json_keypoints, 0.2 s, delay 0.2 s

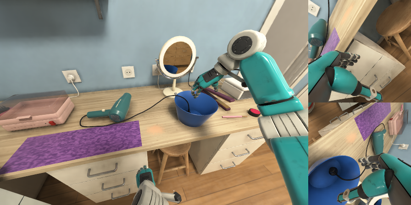R 407 -263 213, 29 -37 -88, 20 93 -32, 62, tips 10 -5 82, 14 67 83, 2 67 83, -8 68 81, -19 66 69. L 253 -27 -17, 0 0 -100, -100 0 0, 63, tips 10 8 81, 14 -69 82, 3 -70 83, -8 -70 80, -19 -69 68. Head -12 37. Camera 140 -20 407, 78 -17 -60, -21 -98 0
{"right": {"points": [372.3, -218.9, 319.3, 398.6, -301.2, 226.3, 415.4, -224.8, 200.0], "thumb": [9.9, -5.5, 81.9], "index": [14.2, 66.6, 83.0], "middle": [2.4, 67.2, 82.9], "ring": [-7.9, 67.6, 80.5], "little": [-18.6, 66.2, 69.0]}, "left": {"points": [252.9, -27.2, 102.9, 211.1, -27.0, -17.0, 294.5, -27.0, -17.2], "thumb": [10.0, 7.6, 81.3], "index": [13.9, -69.4, 82.1], "middle": [2.7, -69.7, 82.7], "ring": [-8.3, -70.3, 80.2], "little": [-18.6, -68.6, 67.6]}, "head": [-0.211, 0.645]}

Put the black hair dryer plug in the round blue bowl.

{"right": {"points": [360.6, -214.6, 326.0, 386.5, -296.8, 232.7, 403.2, -219.7, 206.5], "thumb": [9.9, -6.6, 81.4], "index": [14.2, 67.7, 82.1], "middle": [2.4, 68.4, 82.3], "ring": [-7.9, 68.3, 80.5], "little": [-18.7, 66.7, 69.0]}, "left": {"points": [253.2, -26.8, 102.8, 211.4, -26.7, -17.1, 294.8, -26.7, -17.2]}, "head": [-0.211, 0.647]}
